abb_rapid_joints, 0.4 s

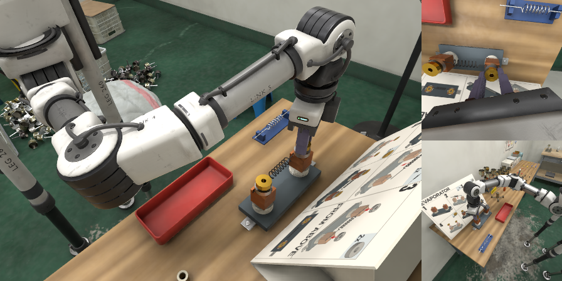R joints 22 95 -78 90 96 -102 -119, 741 212 105, 0 0 -100, -15 99 0, 27. Torso joints 530. Camera 870 -200 527, -48 53 -70, 80 60 -10
MoveAbsJ [22.2,95.2,-78.0,90.2,95.6,-102.1,-119.3], vmax, fine, tool0;
g_MoveTo 26.9;
Set_torso [530.2];

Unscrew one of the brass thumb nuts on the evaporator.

MoveAbsJ [22.6,94.2,-77.1,90.9,94.7,-102.1,-159.1], vmax, fine, tool0;
g_MoveTo 38.9;
Set_torso [531.4];
